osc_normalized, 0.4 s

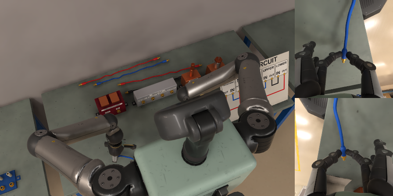R 387 -187 58, 4 -8 -100, 89 46 0, 7, tips 0 -14 144, 23 82 144, 0 10 146, -23 82 144. L 387 196 56, 4 8 -100, -87 49 0, 7, tips 0 14 144, 23 -78 145, 0 -11 146, -23 -77 145. Base. Camera -165 195 1372, 52 -17 -84, -37 -93 -4

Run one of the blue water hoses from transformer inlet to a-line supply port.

[0.159, 0.048, 0.017, -0.001, 0.003, 0.314, 1.00, 0.000, 0.000, 0.000, 0.000, 0.000, 0.000, 0.000, 0.000, 0.000, 0.000, 0.000, 0.000, 0.182, -0.109, 0.028, 0.001, 0.003, -0.324, 1.00, 0.000, 0.000, 0.000, 0.000, 0.000, 0.000, 0.000, 0.000, 0.000, 0.000, 0.000, 0.000, 0.000, 0.000, 0.000]
